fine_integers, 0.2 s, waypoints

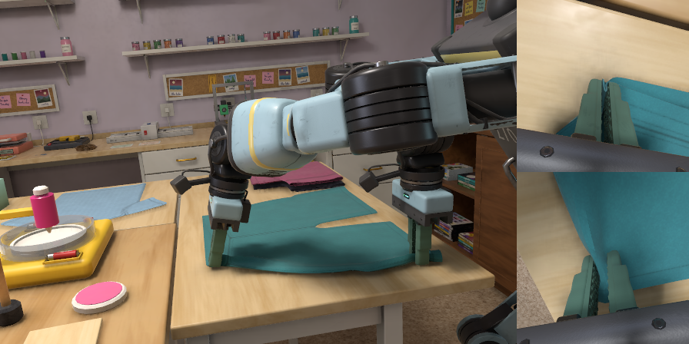R 322 123 774, 2 0 -100, 24 -97 1, 10. L 674 109 777, 26 6 -96, 25 -97 1, 5. Base. Camera 505 812 1099, 11 -97 -23, -99 -9 -9
32183,12299,77448,31121,3728,323,1042,67404,10915,77722,-30629,-3918,-4151,507,0,0,0

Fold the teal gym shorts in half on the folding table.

32179,12363,77112,31107,3794,125,792,67305,11107,77179,-30636,-3885,-3988,455,23,21,6
